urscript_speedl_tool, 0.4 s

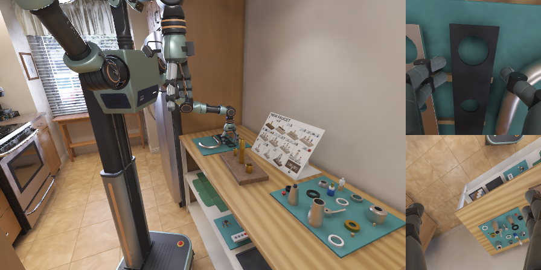R -66 95 511, 0 100 0, 16 0 99, 126, tips 0 -75 146, 12 74 147, -12 74 147. L 176 597 1357, 0 100 -1, -95 0 -30, 70, tips 0 45 145, 12 -43 147, -12 -43 147. Base. Camera 1498, -2 37 93, 100 5 0

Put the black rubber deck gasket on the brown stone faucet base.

speedl(in_tool([0.000, 0.000, 0.000, 0.00, 0.00, 0.00]), a=5) # right
rq_move(0) # right
set_thumb([0.000, 0.000, 0.000]) # right
set_index([0.000, 0.000, 0.000]) # right
set_middle([0.000, 0.000, 0.000]) # right
speedl(in_tool([-0.001, 0.000, 0.025, 0.00, 0.00, 0.00]), a=5) # left
rq_move(115) # left
set_thumb([0.000, 0.000, 0.000]) # left
set_index([0.000, 0.000, 0.000]) # left
set_middle([0.000, 0.000, 0.000]) # left
set_base([0.000, 0.000, 0.000])
